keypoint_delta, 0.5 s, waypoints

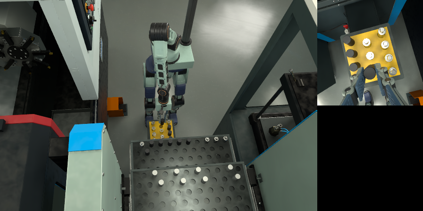R 88 1587 730, 2 97 -26, -100 -1 -9, 24. Base. Camera 1723, 3 88 47, 100 -4 0

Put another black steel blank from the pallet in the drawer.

R585348447491499501510500502 B500500500
